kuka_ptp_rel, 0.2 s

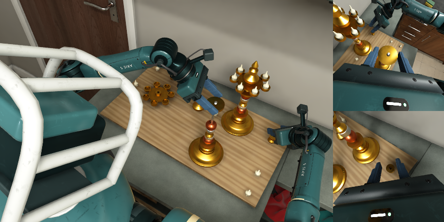R joints 52 37 -41 59 -97 58 -45, 663 -274 78, 50 50 -71, 71 -70 0, 40. L joints 74 17 -60 96 -101 69 -4, 490 -91 282, 19 -70 -69, -96 -26 0, 53. Torso joints 413. Base. Camera -52 -268 927, 53 33 -78, 53 -85 0

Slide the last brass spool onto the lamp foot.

R: PTP_REL {A1 -0.94, A2 -1.05, A3 -0.03, A4 -2.26, A5 0.47, A6 -1.42, A7 -2.34}
L: PTP_REL {A1 -1.26, A2 -0.08, A3 -1.16, A4 -0.36, A5 -0.89, A6 -0.68, A7 -0.49}
L: GRIP(41.2)
